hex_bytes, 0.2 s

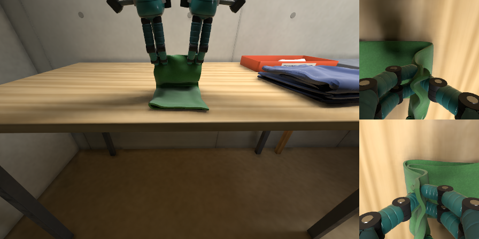R 38 51 389, -9 97 24, 1 24 -97, 0, tips 0 -7 146, 12 10 145, -12 10 146. L -51 52 386, 8 97 24, -4 -23 97, 0, tips 0 8 145, 12 -9 145, -12 -8 146. Base. Head 0 32. Camera 154, 0 53 85, 100 0 0

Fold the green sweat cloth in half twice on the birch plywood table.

800800800800800800FFF800800800800800800800800800800800800800800800FFF800800800800800800800800800800800800800800
